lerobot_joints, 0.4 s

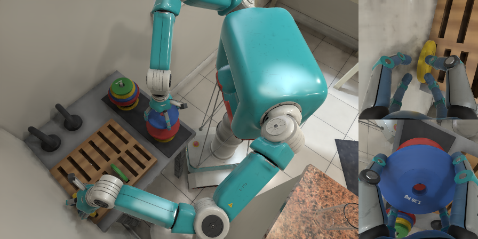R joints 126 14 -109 86 130 -58 61, 388 64 913, 0 -2 -100, 95 30 0, 120, tips 0 -68 124, 71 0 123, 0 65 124, -63 0 124. L joints 55 50 -35 74 -129 65 -59, 685 365 883, 62 -4 -78, 5 -100 8, 35, tips 0 24 123, 24 0 123, 0 -24 123, -24 0 123. Torso joints 378. Base. Camera 382 499 1670, -7 -47 -88, -99 11 2
{"right_j1.pos": 126.5, "right_j2.pos": 13.5, "right_j3.pos": -109.2, "right_j4.pos": 86.1, "right_j5.pos": 129.5, "right_j6.pos": -58.4, "right_j7.pos": 60.6, "right_grip.pos": 95, "right_thumb_x.pos": 0.0, "right_thumb_y.pos": -68.0, "right_thumb_z.pos": 123.6, "right_index_x.pos": 71.1, "right_index_y.pos": 0.0, "right_index_z.pos": 123.4, "right_middle_x.pos": 0.0, "right_middle_y.pos": 65.1, "right_middle_z.pos": 123.6, "right_ring_x.pos": -62.7, "right_ring_y.pos": 0.0, "right_ring_z.pos": 123.8, "left_j1.pos": 55.4, "left_j2.pos": 49.9, "left_j3.pos": -35.2, "left_j4.pos": 74.4, "left_j5.pos": -128.6, "left_j6.pos": 65.1, "left_j7.pos": -59.0, "left_grip.pos": 28, "left_thumb_x.pos": 0.0, "left_thumb_y.pos": 24.1, "left_thumb_z.pos": 122.9, "left_index_x.pos": 24.0, "left_index_y.pos": 0.0, "left_index_z.pos": 122.9, "left_middle_x.pos": 0.0, "left_middle_y.pos": -24.2, "left_middle_z.pos": 122.7, "left_ring_x.pos": -23.8, "left_ring_y.pos": 0.0, "left_ring_z.pos": 123.4, "t1.pos": 377.8, "forward.pos": 0.0, "left.pos": 0.0, "turn_left.pos": 0.0}

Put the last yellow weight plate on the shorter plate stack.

{"right_j1.pos": 126.3, "right_j2.pos": 13.6, "right_j3.pos": -109.1, "right_j4.pos": 86.2, "right_j5.pos": 129.4, "right_j6.pos": -58.3, "right_j7.pos": 60.7, "right_grip.pos": 83, "right_thumb_x.pos": -1.0, "right_thumb_y.pos": -35.5, "right_thumb_z.pos": 126.4, "right_index_x.pos": 32.9, "right_index_y.pos": -6.0, "right_index_z.pos": 127.4, "right_middle_x.pos": -5.0, "right_middle_y.pos": 22.1, "right_middle_z.pos": 121.6, "right_ring_x.pos": -14.6, "right_ring_y.pos": -6.0, "right_ring_z.pos": 118.8, "left_j1.pos": 55.2, "left_j2.pos": 49.7, "left_j3.pos": -35.4, "left_j4.pos": 74.1, "left_j5.pos": -128.9, "left_j6.pos": 64.5, "left_j7.pos": -59.0, "left_grip.pos": 28, "left_thumb_x.pos": 0.0, "left_thumb_y.pos": 24.1, "left_thumb_z.pos": 122.8, "left_index_x.pos": 23.6, "left_index_y.pos": 0.0, "left_index_z.pos": 123.0, "left_middle_x.pos": 0.0, "left_middle_y.pos": -24.3, "left_middle_z.pos": 122.7, "left_ring_x.pos": -23.7, "left_ring_y.pos": 0.0, "left_ring_z.pos": 123.4, "t1.pos": 378.2, "forward.pos": 0.0, "left.pos": 0.0, "turn_left.pos": 0.0}
